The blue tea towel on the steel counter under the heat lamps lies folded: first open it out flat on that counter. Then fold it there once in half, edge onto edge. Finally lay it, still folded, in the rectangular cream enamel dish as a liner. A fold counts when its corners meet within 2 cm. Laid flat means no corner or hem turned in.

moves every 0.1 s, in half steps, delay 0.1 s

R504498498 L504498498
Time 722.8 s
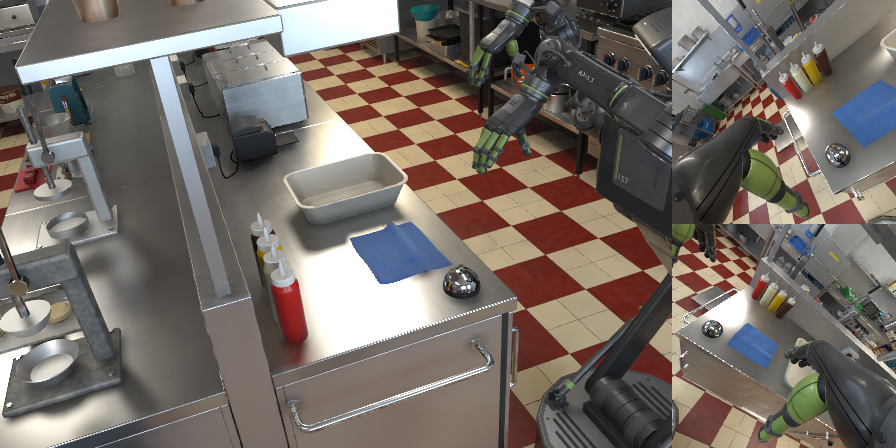C531 R590631625501600500405501468096t515488623i521606624m504606625r487607622l472604602e646626685 L574644542500600500595500531096t515512623i521394624m504394625r487393622l472396602e629611480

L512500473
L524502434
L532504403
L536504397
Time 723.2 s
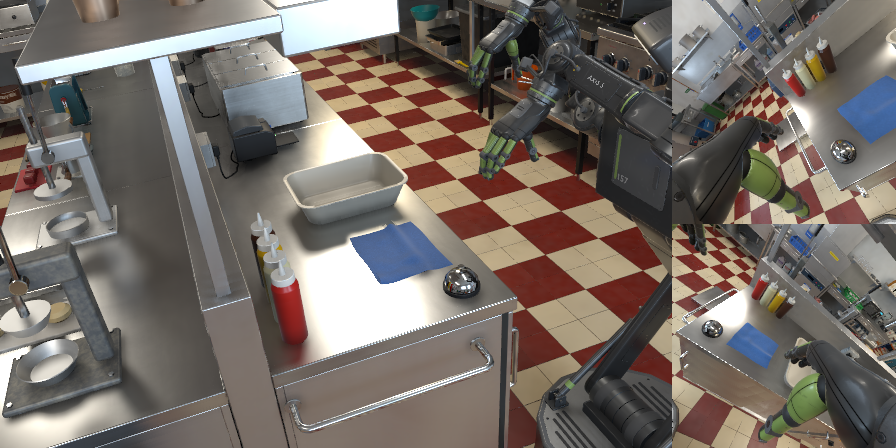C531 R590631625501600500405501468096t515488623i521606624m504606625r487607622l472604602e646626685 L576645536500600500595500531096t515512623i521394624m504394625r487393622l472396602e632613474

L536504397e553522420
L534504403e558524427
R501498502 L533504405e558528431
L534506403e562534434
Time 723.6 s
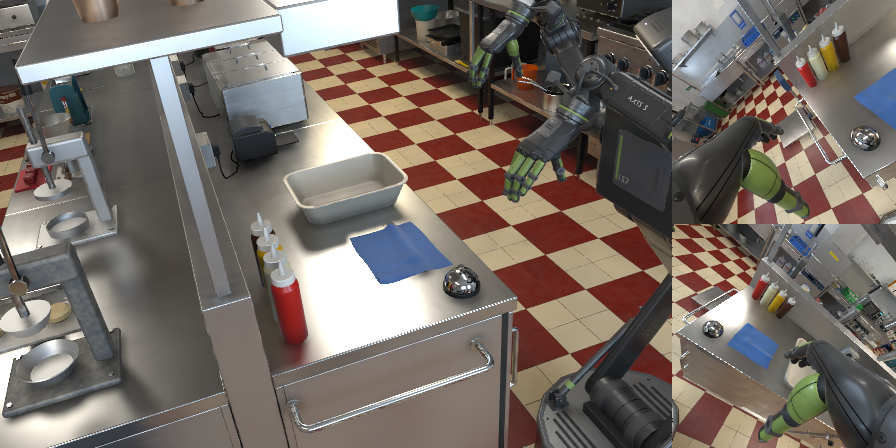C531 R590631624501600500405501468096t515488623i521606624m504606625r487607622l472604602e646626685 L584646512500600500595500531096t515512623i521394624m504394625r487393622l472396602e643618456

L535504400e566536438
L535506400e569540444
L535504400e569542450
L533504401e570542456
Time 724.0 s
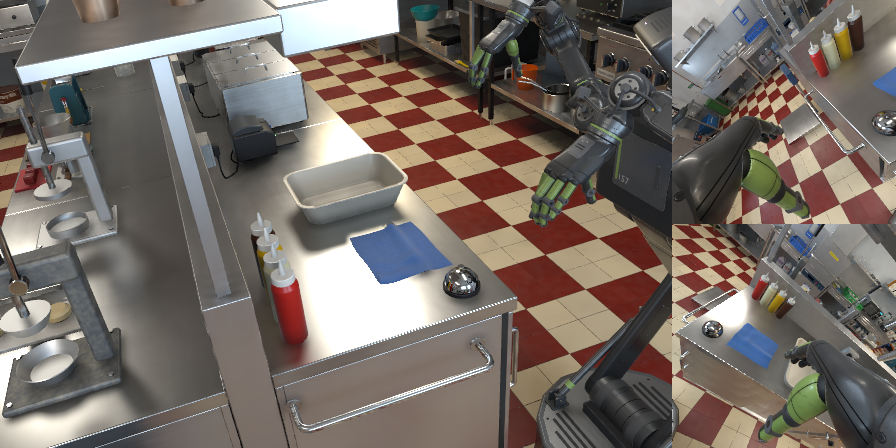C531 R590631625501600500405501468096t515488623i521606624m504606625r487607622l472604602e646626685 L590647493500600500595500531096t515512623i521394624m504394625r487393622l472396602e658626443

L533504401e569542464
L533506401e570542470
L524504429
L512500468
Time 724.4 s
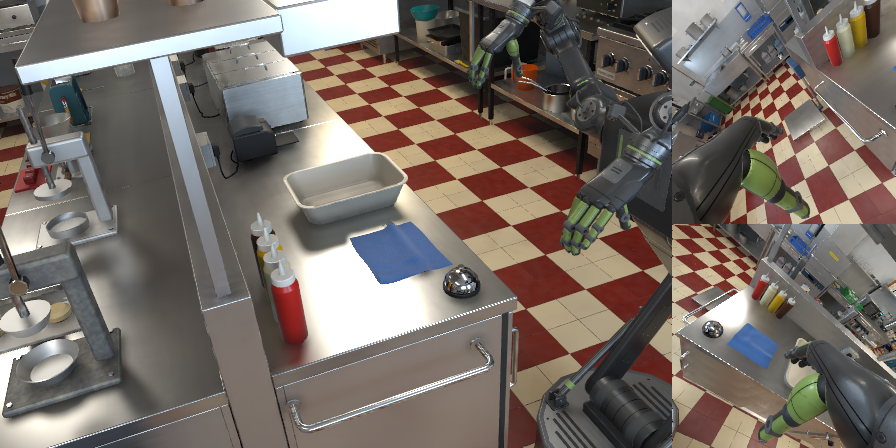C531 R590631624501600500405501468096t515488623i521606624m504606625r487607622l472604602e646626685 L598649469500600500595500531096t515512623i521394624m504394625r487393622l472396602e673635435

L502498495
hold
hold
hold
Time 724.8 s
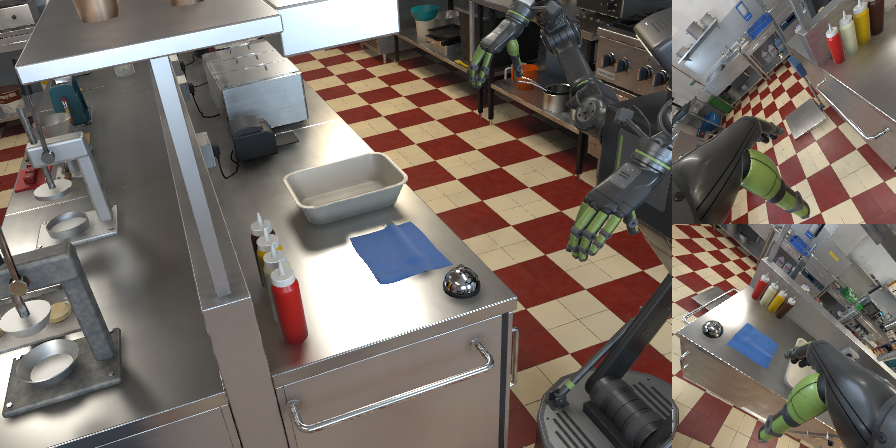C531 R590631625501600500405501468096t515488623i521606624m504606625r487607622l472604602e646626685 L598649467500600500595500531096t515512623i521394624m504394625r487393622l472396602e676637434

hold
L502496499
hold
hold
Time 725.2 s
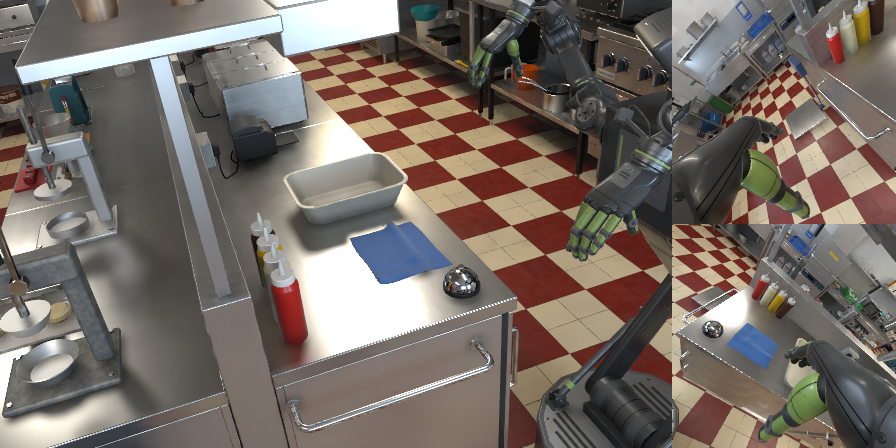C531 R590631624501600500405501468096t515488623i521606624m504606625r487607622l472604602e646626685 L599648467500600500595500531096t515512623i521394624m504394625r487393622l472396602e675637434

hold
hold
R500500496495502498500
R498502492488504497500
R496504486481506493500e498510505
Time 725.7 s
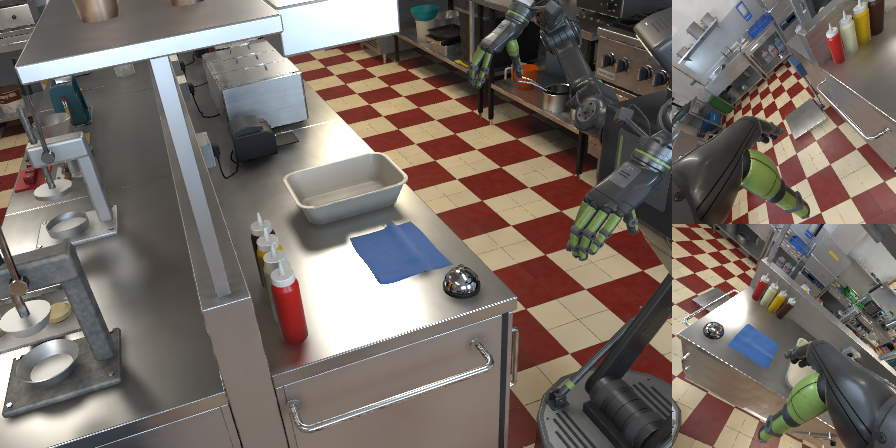C531 R590631624502600497405501469096t515488623i521606624m504606625r487607622l472604602e646626685 L599648467500600500595500531096t515512623i521394624m504394625r487393622l472396602e675637434

R493506481473508490500e498512505
R491504476465510487500e494518507
R491504471457512483500e491524509
R488500466450514477500e491524509
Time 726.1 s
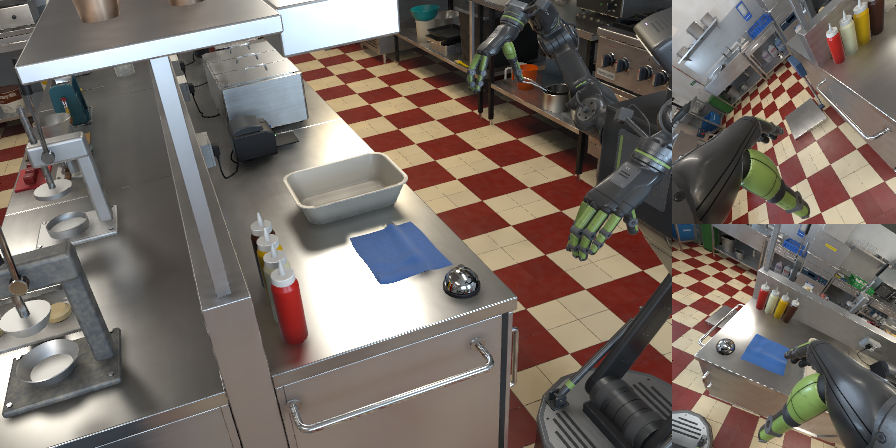C531 R589633618509596475403503475096t515488623i521606624m504606625r487607622l472604602e645629686 L599648467500600500595500531096t515512623i521394624m504394625r487393622l472396602e675637434

R487496462445516472500e487530510
R483492459437520465500e483536510
R481484458432522459500e483538510
R476476458429522451500e480538509
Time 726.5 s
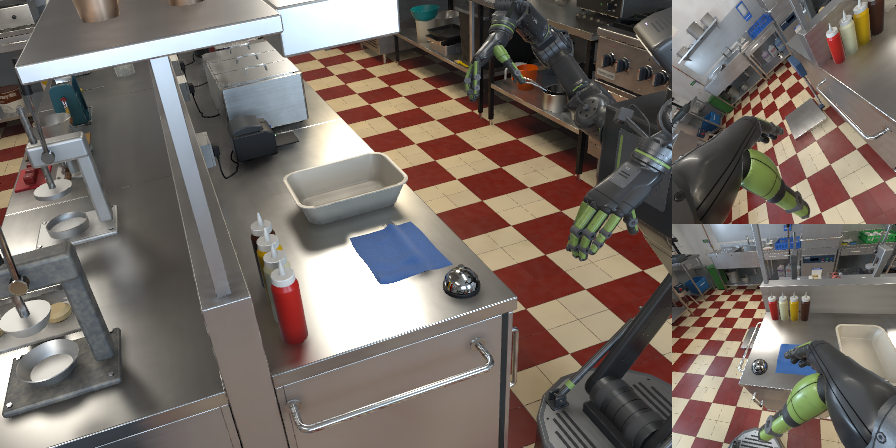C531 R586631608524573435403517484096t515488623i521606624m504606625r487607622l472604602e642636688 L599648467500600500595500531096t515512623i521394624m504394625r487393622l472396602e675637434

R469470462425522442500e475542507
R462464465420522433500
R453460471419522425500
R443458478418520414500e465544501
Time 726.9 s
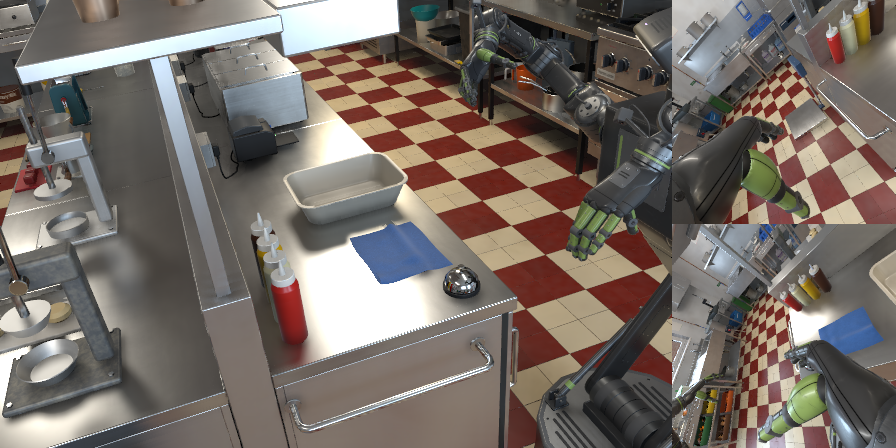C531 R580623600531522407413546482096t515488623i521606624m504606625r487607622l472604602e637644690 L598649467500600500595500531096t515512623i521394624m504394625r487393622l472396602e675637434

R432464487420516409500e462544498
R421474491421514400500e463536495
R407488495422510393500e462534494
R401504495424506388500e455534488
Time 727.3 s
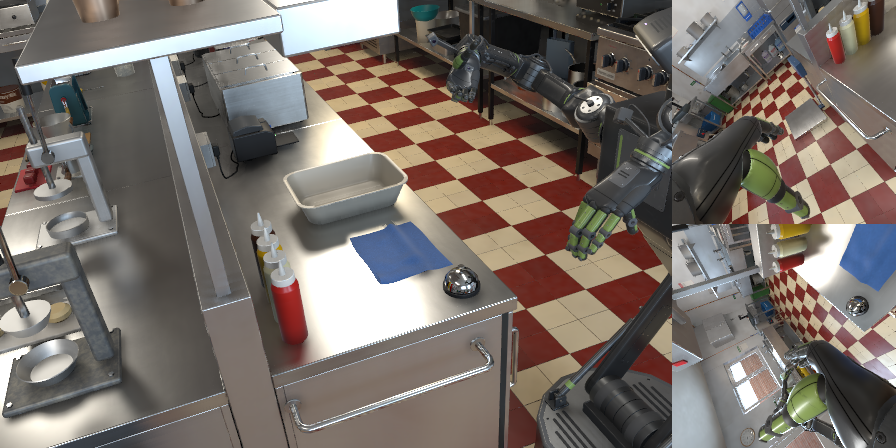C531 R562612596501444417462576448096t515488623i521606624m504606625r487607622l472604602e629653689 L598648468500600500595500531096t515512623i521394624m504394625r487393622l472396602e675637434

R395526492426504384500e455534483
R394550485429502381500e453526480 Le501498502
R397572477433500379500e450520479
R403590468433500375500e450516477
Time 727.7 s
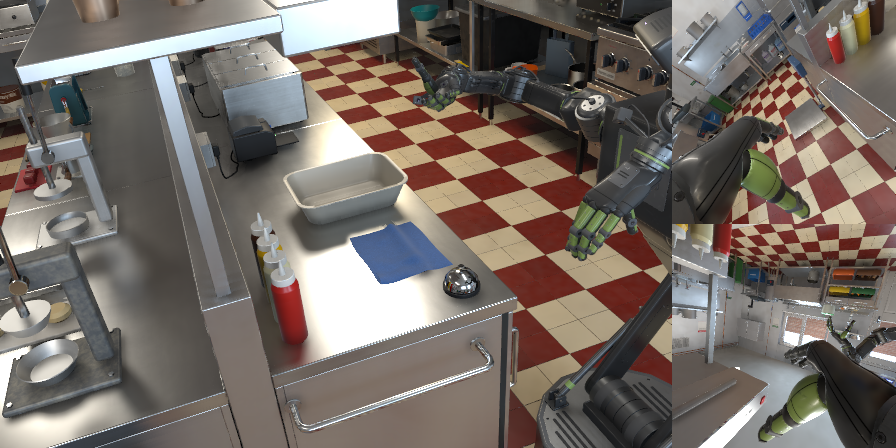C531 R537619595442434452517547414096t515488623i521606624m504606625r487607622l472604602e618660686 L598649467500600500595500531096t515512623i521394624m504394625r487393622l472396602e676637434

R412610462437502375500e451510474
R421616468439508378500
R427608485442520386500
R434598504447532395500
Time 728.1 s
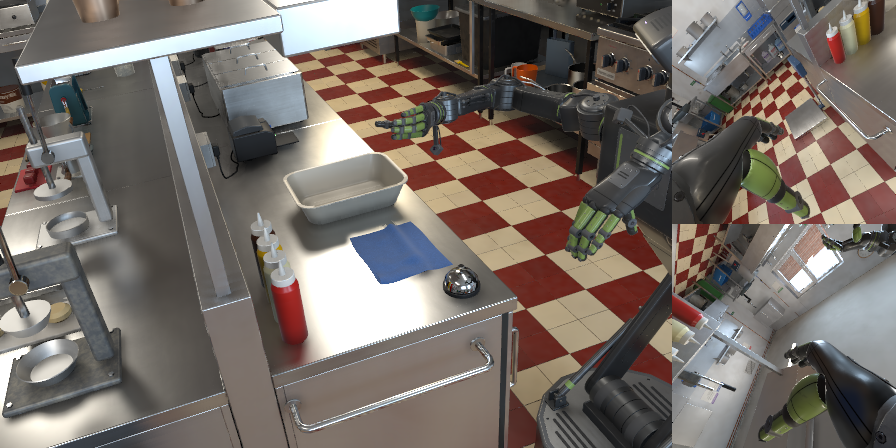C531 R518642589405485472530486406096t515488623i521606624m504606625r487607622l472604602e608663680 L598649467500600500595500531096t515512623i521394624m504394625r487393622l472396602e676636434

R447584523454540407500
R462580531460542415500
R476572533466542421500e479484483 Le501500502
R490566531471540428500e481480482
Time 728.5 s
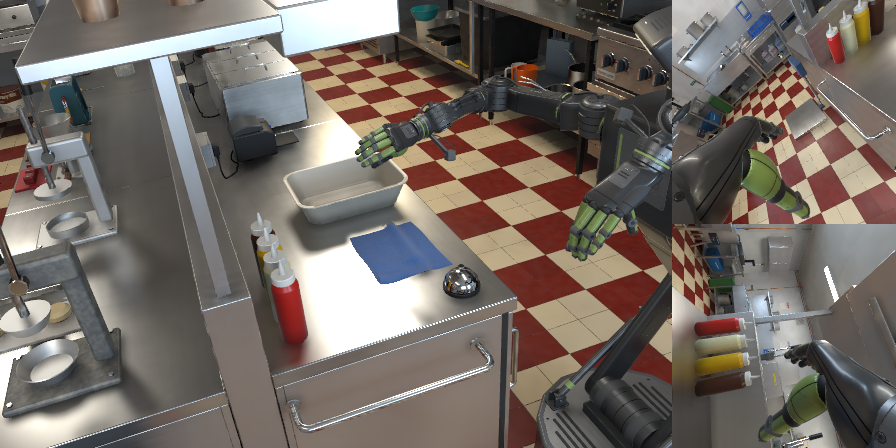C531 R505667593417556493472448419096t515488623i521606624m504606625r487607622l472604602e601660675 L598648467500600500595500531096t515512623i521394624m504394625r487393622l472396602e676636434

R506560526478538433500e483480483 Le496504500
R515556524482536438500e483478483
R524550518485534443500e487480486
R529540515487532449500e487484486
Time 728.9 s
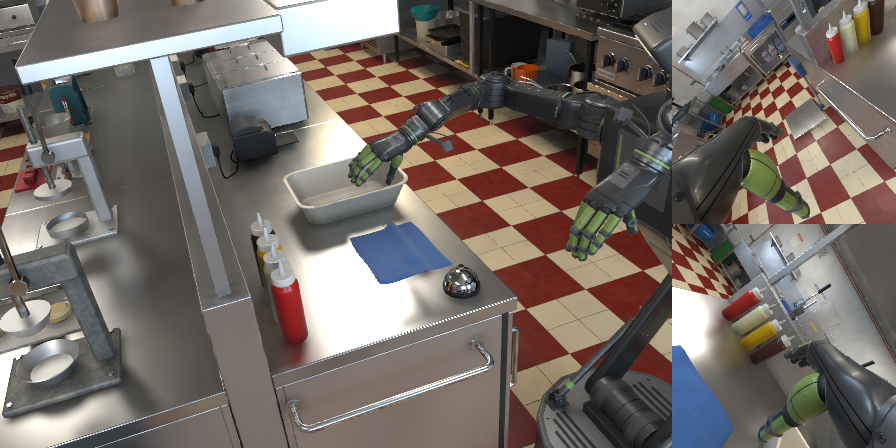C531 R507682599453588500428462441096t515488623i521606624m504606625r487607622l472604602e597656672 L598649467500600500595500531096t515512623i521394624m504394625r487393622l472396602e676637434

R533532513490528454500e490482489
R532524512493524461500
R528518509496520467500
R527514505496518473500
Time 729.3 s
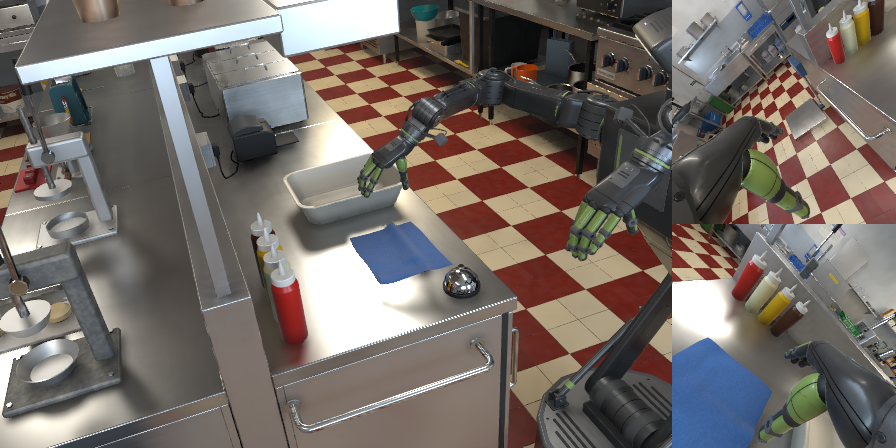C531 R514689602481598501411483458096t515488623i521606624m504606625r487607622l472604602e595652669 L598648467500600500595500531096t515512623i521394624m504394625r487393622l472396602e676637434

R522510505499514478500e494488492
R518504505500508485500e498488496
R512500503500504491500e498492496
R507500501500502496500
